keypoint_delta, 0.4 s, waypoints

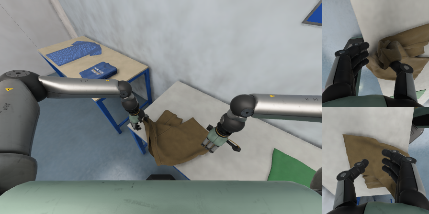R 269 584 204, 1 100 1, -71 1 -71, 32, tips 0 -26 145, 23 24 147, 0 24 146, -23 23 147. L -129 625 349, 9 99 6, 82 -11 56, 31, tips 0 25 146, 23 -23 147, 0 -24 146, -23 -23 146. Base. Head 0 52. Camera 1577, 0 79 61, 100 0 0

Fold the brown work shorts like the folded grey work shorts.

R500500500497500497503500503t500500500i500500500m500500500r500500500 L484538519531489505513501522t500500500i500500500m500500500r500500501 E500500
